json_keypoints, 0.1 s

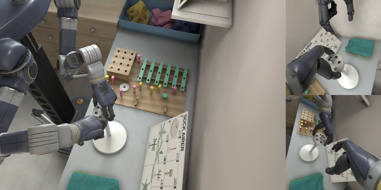R 403 -354 1169, 1 -1 -100, 50 87 0, 70, tips 15 4 125, 24 89 126, 6 89 125, -10 40 66, -21 39 60. L 383 -227 1090, -10 -20 -97, -81 59 -4, 73, tips 15 -5 125, 23 -93 127, 6 -93 125, -10 -43 56, -22 -42 51. Base. Camera 623 -575 1893, -10 50 -86, 97 25 3
{"right": {"points": [402.3, -353.1, 1289.4, 380.4, -392.9, 1169.5, 425.4, -314.6, 1169.3], "thumb": [14.9, 3.9, 124.6], "index": [23.8, 89.2, 125.5], "middle": [6.3, 89.1, 125.4], "ring": [-9.8, 40.4, 66.3], "little": [-21.0, 38.8, 59.9]}, "left": {"points": [395.2, -202.9, 1207.2, 345.5, -199.8, 1088.6, 420.6, -254.5, 1092.1], "thumb": [15.1, -4.9, 124.8], "index": [23.1, -92.8, 127.3], "middle": [6.2, -93.0, 125.4], "ring": [-10.5, -43.2, 55.8], "little": [-22.0, -41.8, 51.2]}, "base": [0.0, 0.0, 0.000]}

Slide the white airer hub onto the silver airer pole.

{"right": {"points": [402.3, -353.0, 1289.4, 380.4, -392.9, 1169.5, 425.6, -314.3, 1169.3], "index": [23.9, 89.3, 125.5], "middle": [6.3, 89.2, 125.5], "ring": [-9.8, 40.5, 66.3], "little": [-20.8, 38.7, 59.9]}, "left": {"points": [395.3, -203.0, 1205.7, 351.4, -204.2, 1087.3, 414.7, -250.3, 1090.3], "thumb": [14.8, -24.7, 123.8], "index": [23.3, -90.5, 128.2], "middle": [6.0, -77.9, 124.4], "ring": [-10.7, -43.5, 55.5], "little": [-21.2, -40.9, 52.0]}, "base": [-0.2, 0.0, 0.000]}
